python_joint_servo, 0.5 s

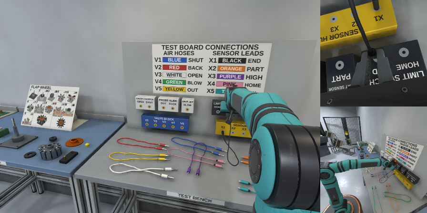R joints 4 -1 100 -3 30 4, 819 -63 190, 76 -8 -64, 11 99 0, 13. Base. Camera -167 163 563, 93 14 -33, 14 -99 -1
arm.servo_j([0.074, -0.010, 1.752, -0.056, 0.524, 0.071])
arm.gripper.move(0.013)
base.move(0.000, 0.000, 0.000)

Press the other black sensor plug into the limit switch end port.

arm.servo_j([0.074, -0.010, 1.752, -0.055, 0.523, 0.070])
arm.gripper.move(0.000)
